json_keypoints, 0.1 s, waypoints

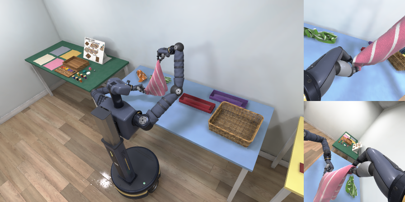R 495 -85 544, -2 39 -92, 3 92 39, 0, tips 14 38 126, 16 53 126, 6 45 63, -11 43 56, -22 42 51. L 454 81 159, 0 -89 -45, -100 0 0, 0, tips 15 -40 125, 16 -53 126, 7 -45 63, -10 -43 56, -22 -42 51. Base. Camera -560 -869 1336, 55 48 -69, 58 -81 -10
{"right": {"points": [497.8, -132.4, 654.0, 494.9, -94.6, 539.7, 495.4, -76.2, 547.5], "thumb": [14.0, 38.5, 125.7], "index": [16.3, 53.4, 126.1], "middle": [6.3, 44.6, 62.9], "ring": [-10.5, 42.7, 55.7], "little": [-22.2, 42.2, 50.9]}, "left": {"points": [454.0, 188.3, 212.4, 444.0, 81.0, 158.6, 464.0, 81.0, 158.7], "thumb": [14.6, -39.5, 124.8], "index": [16.2, -53.4, 126.1], "middle": [6.5, -44.9, 62.9], "ring": [-10.0, -42.5, 56.0], "little": [-21.7, -41.5, 50.8]}, "base": [0.0, 0.0, 0.000]}

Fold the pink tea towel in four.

{"right": {"points": [501.3, -153.0, 648.7, 502.1, -117.2, 533.7, 505.4, -98.9, 541.1], "thumb": [15.7, 54.0, 120.9], "index": [18.5, 38.7, 121.3], "middle": [6.3, 43.8, 63.4], "ring": [-10.7, 42.8, 55.4], "little": [-21.4, 41.3, 51.0]}, "left": {"points": [471.0, 209.7, 229.4, 460.7, 105.5, 170.0, 480.7, 105.4, 170.0], "thumb": [15.7, -52.6, 119.9], "index": [18.4, -40.3, 121.2], "middle": [6.5, -44.7, 62.9], "ring": [-10.1, -42.8, 55.9], "little": [-21.3, -41.5, 50.7]}}
